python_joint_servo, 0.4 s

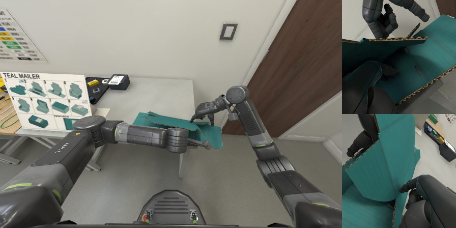R joints 39 28 -21 101 69 -96 -40, 456 -155 908, 1 -1 -100, 22 97 -1, 67, tips 15 -12 123, 16 98 126, 6 43 74, -10 40 66, -21 39 60. L joints 67 14 -90 116 26 -93 85, 377 -56 865, 4 0 -100, -97 23 -4, 96, tips 15 12 123, 21 -104 125, 4 -107 125, -12 -106 121, -28 -103 103. Torso joints 295. Base. Camera 87 0 1384, 67 1 -74, 1 -100 0
right.servo_j([0.678, 0.484, -0.366, 1.756, 1.199, -1.680, -0.692])
right.gripper.move(0.067)
right.move_thumb(0.015, -0.012, 0.123)
right.move_index(0.016, 0.098, 0.126)
right.move_middle(0.006, 0.043, 0.074)
right.move_ring(-0.010, 0.040, 0.066)
right.move_little(-0.021, 0.039, 0.060)
left.servo_j([1.174, 0.245, -1.575, 2.027, 0.462, -1.619, 1.490])
left.gripper.move(0.096)
left.move_thumb(0.015, 0.012, 0.123)
left.move_index(0.021, -0.104, 0.125)
left.move_middle(0.004, -0.107, 0.125)
left.move_ring(-0.012, -0.106, 0.121)
left.move_little(-0.028, -0.103, 0.103)
torso.move(0.295)
base.move(0.000, 0.000, 0.000)

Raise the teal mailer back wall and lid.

right.servo_j([0.692, 0.480, -0.372, 1.718, 1.191, -1.678, -0.707])
right.gripper.move(0.066)
right.move_index(0.016, 0.094, 0.126)
right.move_middle(0.006, 0.043, 0.075)
right.move_ring(-0.010, 0.040, 0.065)
left.servo_j([1.171, 0.245, -1.570, 2.013, 0.494, -1.607, 1.475])
left.gripper.move(0.088)
left.move_thumb(0.015, 0.013, 0.123)
left.move_index(0.021, -0.106, 0.125)
left.move_middle(0.005, -0.096, 0.127)
left.move_ring(-0.012, -0.106, 0.122)
left.move_little(-0.028, -0.104, 0.103)
